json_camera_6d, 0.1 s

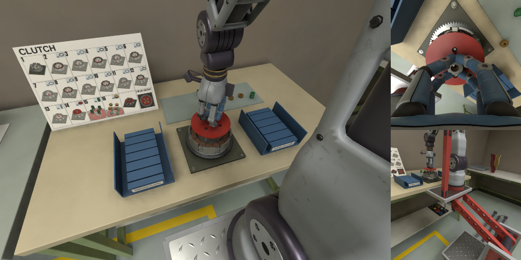R 49 -39 538, 0 65 76, 46 -67 58, 0, tips 20 -5 146, 18 5 146, -18 10 146, -18 -14 146. Base. Head -19 49. Camera 1374, 0 -65 -76
{"arm": {"position": [0.049, -0.039, 0.538], "rotation": [-0.889, -0.344, 0.302, 0.458, -0.675, 0.579], "gripper": 0.000, "thumb": [0.020, -0.005, 0.146], "index": [0.018, 0.005, 0.146], "middle": [-0.018, 0.010, 0.146], "ring": [-0.018, -0.014, 0.146]}, "base": [0.000, 0.000, 0.000], "head": [-0.331, 0.857]}

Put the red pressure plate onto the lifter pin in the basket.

{"arm": {"position": [0.050, -0.032, 0.546], "rotation": [-0.892, -0.338, 0.299, 0.451, -0.674, 0.585], "gripper": 0.000, "thumb": [0.018, 0.003, 0.142], "index": [0.018, -0.009, 0.139], "middle": [-0.018, -0.002, 0.140], "ring": [-0.018, 0.000, 0.140]}, "base": [0.000, 0.000, 0.000], "head": [-0.331, 0.857]}
